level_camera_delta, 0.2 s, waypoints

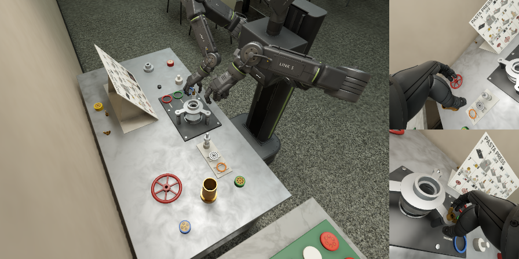R -6 804 846, 0 100 1, -97 1 -24, 46, tips 13 10 104, 20 69 106, 5 69 105, -8 34 55, -18 33 50. L 83 580 579, 0 100 0, 95 0 31, 50, tips 13 -8 105, 20 -71 105, 5 -71 105, -8 -34 56, -18 -33 51. Base. Camera 916, 0 80 60, 100 0 0

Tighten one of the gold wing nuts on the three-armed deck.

R500501501499436500501t500499500i501500500r500500500l500500500 L500500500501499500499t500500500i500500500m500500500r500500500l500500499 B500500500
